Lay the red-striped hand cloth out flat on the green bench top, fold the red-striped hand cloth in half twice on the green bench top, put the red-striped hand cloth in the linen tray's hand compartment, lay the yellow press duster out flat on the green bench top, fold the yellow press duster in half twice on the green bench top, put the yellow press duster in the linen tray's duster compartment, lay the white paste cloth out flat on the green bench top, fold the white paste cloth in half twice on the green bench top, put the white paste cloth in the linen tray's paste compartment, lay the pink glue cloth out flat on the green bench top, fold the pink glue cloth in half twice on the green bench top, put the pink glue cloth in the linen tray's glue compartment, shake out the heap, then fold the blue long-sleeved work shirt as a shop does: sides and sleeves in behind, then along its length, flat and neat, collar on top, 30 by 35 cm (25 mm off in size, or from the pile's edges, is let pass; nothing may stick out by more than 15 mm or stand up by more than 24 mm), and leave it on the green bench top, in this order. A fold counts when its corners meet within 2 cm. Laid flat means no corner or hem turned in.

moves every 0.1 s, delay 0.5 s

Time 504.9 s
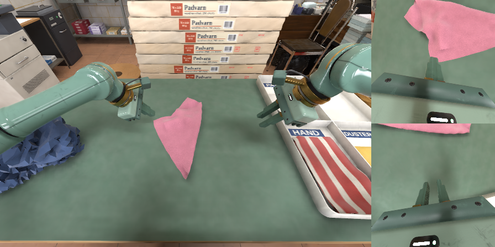C548 R561586327466591526501473596020e632545266 L475599351544584531498536407000e397564284 E500548

Re497487496 Le506488493
Re497488496 Le506488493
Re496487496 Le507487494
Re496487497 L500499499e507487494
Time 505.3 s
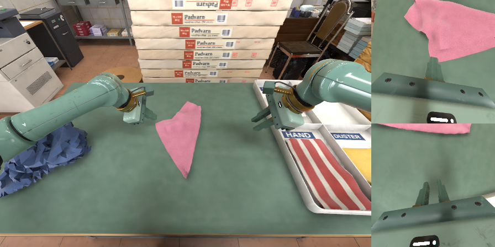C548 R561596332466591526501473596020e631549268 L475609355544584531498536407000e400568284 E500548

Re496487497 Le507487494
Re496487497 Le507487494
Re496487497 Le508487494
Re496487497 Le508487494
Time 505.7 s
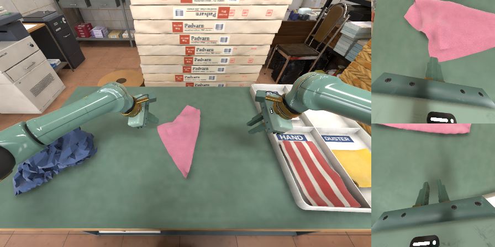C548 R561604335466591526501473596020e630553270 L475618359544584531498536407000e402572286 E500548

R500499499e495488497 L500499499e508487495
Re495488498 Le509486495
Re495487498 Le509486495
Re496489498 Le508488496
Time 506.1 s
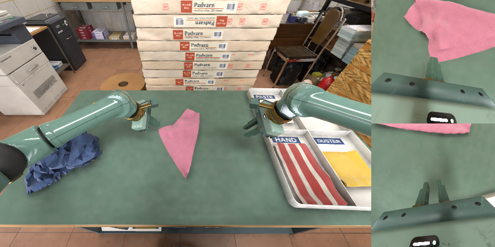C548 R561615339466591526501473596020e627556273 L475628363544584531498536407000e406575286 E500548

R500499499e497492499 L499499499e506491497
Re498494499 Le505493498
R500498500e498494499 Le504494498
hold
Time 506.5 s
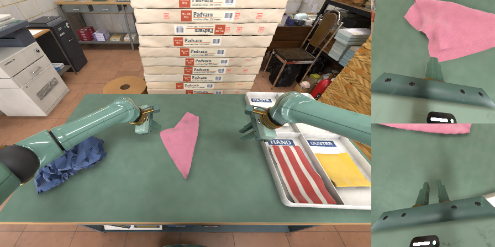C548 R561623342466591526501473596020e626560275 L475636365544584531498536407000e408579287 E500548

Re499496499 L500498500e503496499
hold
hold
L500500499
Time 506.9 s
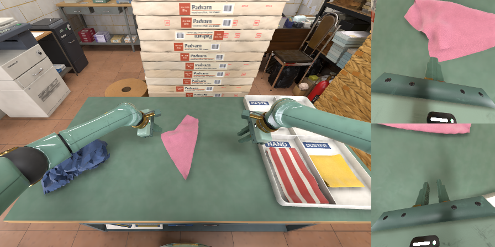C548 R561629344466591526501473596020e624563276 L475642367544584531498536407000e411581288 E500548

hold
hold
L500500500
L503505501
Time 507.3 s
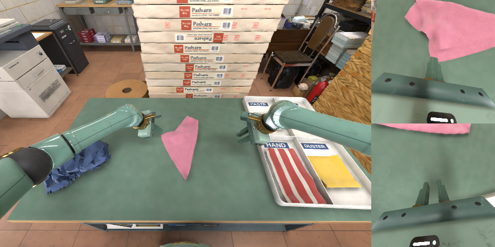C548 R561631344466590526501473596020e623564277 L475644368544584531498536407000e413582288 E500548

L506511503
L506514504500500501500
L506514504
L506514504
L506513504
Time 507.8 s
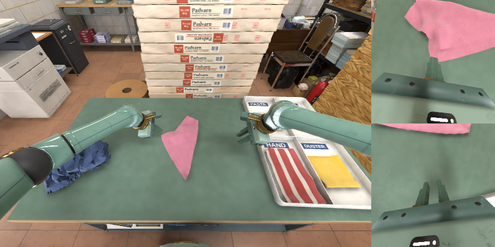C548 R561631344466591526501473596020e623564277 L475645368544584531498536407000e413582288 E500548

L504511502
L502508501
L500506500
L500505500
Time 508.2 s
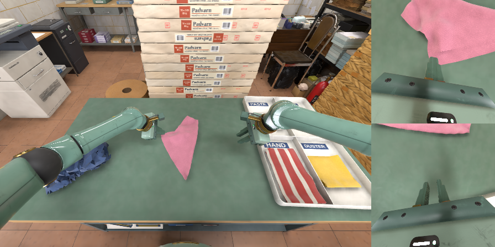C548 R561631344466591526501473596020e623564277 L478651370543585531497536407000e420585290 E500548

L501503500
hold
hold
hold
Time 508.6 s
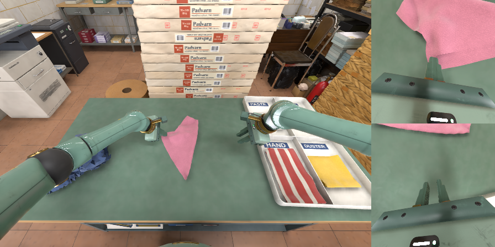C548 R561631344466591526501473596020e623564277 L479655371543585531497536407000e423586290 E500548

L496500494
L493500488
L491500485
L492500484499500500500
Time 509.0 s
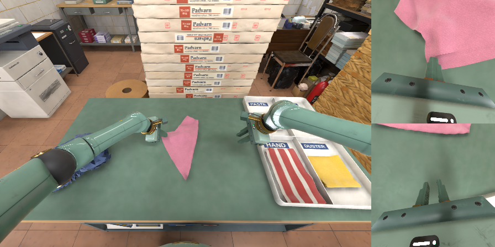C548 R561631344466591526501473596020e623564277 L479657371543585531497536407000e424587290 E500548

L492501484
L492501484
L493501484499500500500
L493501485
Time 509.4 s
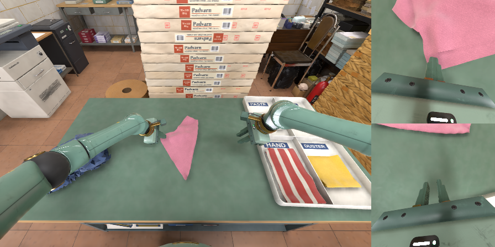C548 R561631344466591526501473596020e623564277 L477657367543585532498536407000e419587287 E500548

L494500485
L494500485498500500500
L493500485
L493501485
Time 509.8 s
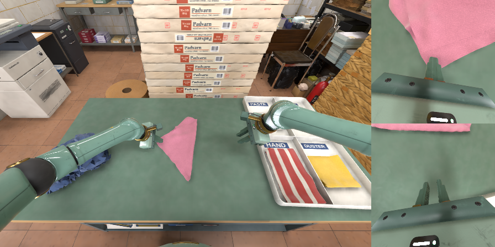C548 R561631344466591526501473596020e623564277 L474657360543585531498535406000e412588283 E500548

L494501485
L496501484499501500500
L496501484
L497501484499500500500
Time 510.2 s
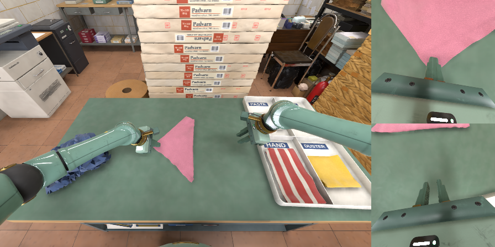C548 R561631344466591526501473596020e623564277 L471657354543585530498534406000e407588280 E500548

L496501484
L496501484499500500500
L497501484
L498500484499501500500
